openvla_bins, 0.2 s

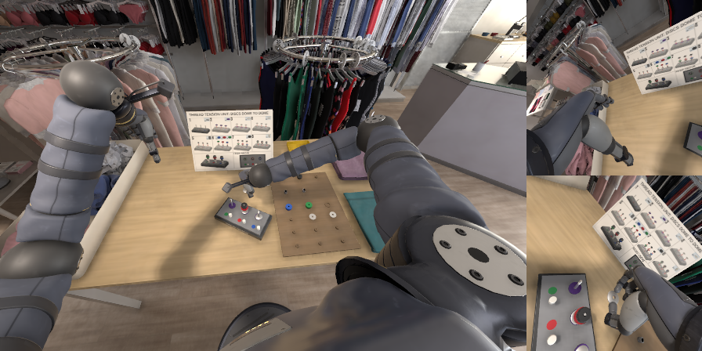R -66 63 718, -1 66 75, -43 -68 60, 10, tips 17 29 106, 17 65 108, 6 45 65, -10 42 58, -22 41 52. L -305 -82 490, 0 67 74, 47 65 -59, 96, tips 15 12 123, 21 -106 124, 4 -106 125, -13 -107 122, -28 -104 102. Base. Camera 685, 0 -67 -74

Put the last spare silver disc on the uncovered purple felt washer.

108 132 124 128 128 128 16 128 128 128 128 128 128 128 128 128 128 128 128 128 128 128 128 128 128 128 128 128 255 128 128 128 128 128 128 128 128 128 128 128 128 128 128 128 128 128 128
